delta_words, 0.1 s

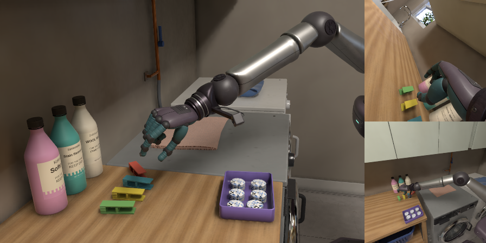R -82 339 743, -57 81 -14, -58 -52 -63, 29, tips 15 16 124, 15 77 125, 7 44 74, -10 40 66, -21 39 59. Camera 474, -2 33 94, 100 5 0

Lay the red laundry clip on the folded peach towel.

R left 17 down 13 away 21 tipaway 6 ccw 3 tipleft 1 open 1t500500500m500500499l500500500
